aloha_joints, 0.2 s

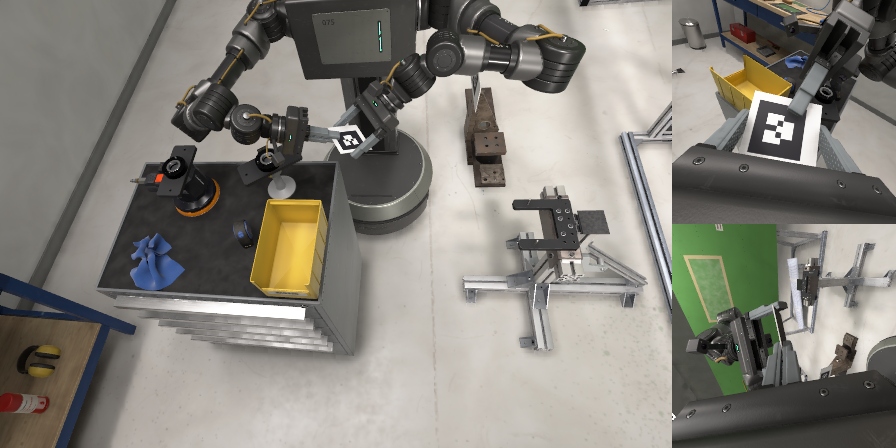R joints 78 29 -46 101 -66 25 -25, 506 -12 1050, -13 92 -38, 21 -35 -91, 1. L joints 100 37 -76 129 -50 -16 -58, 502 18 1036, 44 -75 -49, -86 -50 -1, 91. Torso joints 588. Camera 1118 170 1772, -45 -18 -87, -11 98 -15
[1.739, 0.644, -1.327, 2.251, -0.875, -0.288, -1.008, 0.83, 1.357, 0.503, -0.809, 1.763, -1.144, 0.435, -0.437, 0.01, 0.588]

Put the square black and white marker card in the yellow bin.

[1.738, 0.644, -1.327, 2.250, -0.874, -0.288, -1.008, 1.00, 1.355, 0.504, -0.808, 1.763, -1.142, 0.437, -0.440, 0.00, 0.588]
